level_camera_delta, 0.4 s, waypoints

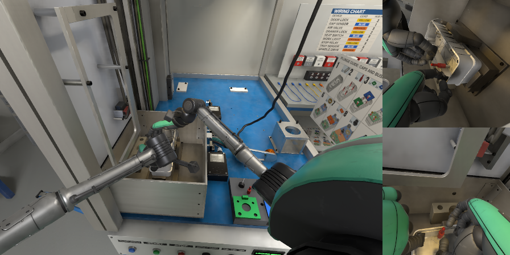R -119 462 488, -20 94 -29, -83 0 55, 10, tips 18 29 106, 18 65 108, 7 44 74, -10 40 66, -21 39 60. L -144 475 385, -48 88 -8, 1 -9 -100, 0, tips 33 -78 95, 29 -110 121, 5 -40 64, -10 -37 59, -22 -38 54. Base. Head -36 36. Camera 1437, 1 60 80, 100 -2 0

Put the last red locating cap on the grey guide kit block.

R486522504500500499500t500499500m500500500r500500500l500500500 L499508498495500500500t500500500i506504501m500500500r500500501l500500500 B500500500
